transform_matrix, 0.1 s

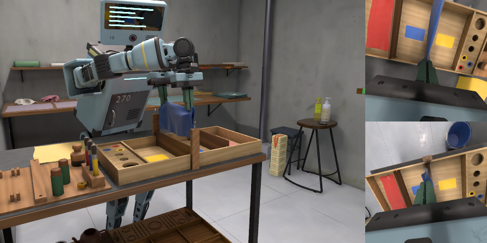R 686 -209 216, 13 -5 -99, -34 -94 0, 3. L 499 -142 215, 25 -10 -96, -34 -94 0, 3. Base. Camera 1293 -981 377, -62 75 -21, 77 64 -1
right matrix: 0.931 -0.340 0.133 0.686 -0.337 -0.940 -0.045 -0.209 0.140 -0.003 -0.990 0.216; gripper: 0.003
left matrix: 0.905 -0.343 0.252 0.499 -0.329 -0.939 -0.096 -0.142 0.269 0.004 -0.963 0.215; gripper: 0.003
base: 0.000 0.000 0.000

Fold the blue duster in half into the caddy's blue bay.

right matrix: 0.931 -0.339 0.134 0.686 -0.336 -0.941 -0.045 -0.206 0.141 -0.003 -0.990 0.209; gripper: 0.000
left matrix: 0.905 -0.342 0.252 0.499 -0.329 -0.940 -0.094 -0.140 0.269 0.003 -0.963 0.208; gripper: 0.000
